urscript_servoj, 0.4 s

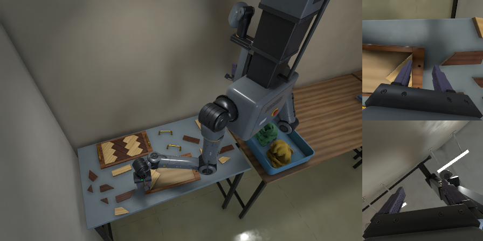R joints -35 7 0 138 -2 66 -1, 267 -229 557, 17 13 98, -8 99 -12, 94. L joints -9 -2 45 103 37 -97 -113, 223 532 53, 0 0 -100, 52 86 0, 52. Torso joints 512. Camera -336 798 1305, 48 -46 -75, -66 -75 4
servoj([-0.6025, 0.1289, 0.0087, 2.4171, -0.0358, 1.1527, -0.0195]) # right
rq_move(0) # right
servoj([-0.1499, -0.0418, 0.7850, 1.8056, 0.6509, -1.6958, -1.9722]) # left
rq_move(113) # left
set_torso([0.512])

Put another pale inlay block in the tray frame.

servoj([-0.1001, 0.0306, 0.8192, 1.7094, 0.8049, -1.7035, -1.8675]) # left
